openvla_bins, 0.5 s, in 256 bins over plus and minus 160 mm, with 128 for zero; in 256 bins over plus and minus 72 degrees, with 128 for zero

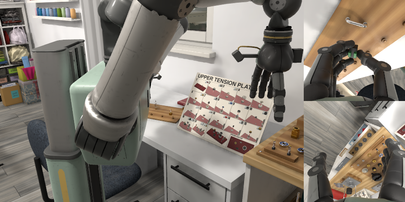R 289 3 674, 4 94 35, 11 -35 93, 126, tips 0 -75 145, 23 74 147, 0 74 147, -23 74 147. L -35 -20 1598, 2 93 36, 19 35 -92, 13, tips 0 13 143, 23 -8 144, 0 -17 148, -23 -7 144. Base. Camera 629, -4 -93 -35

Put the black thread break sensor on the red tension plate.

128 128 128 128 128 128 255 128 128 128 128 128 128 128 128 128 128 128 128 156 109 124 128 95 118 0 128 128 128 128 128 128 128 129 127 128 128 128 128 128 128
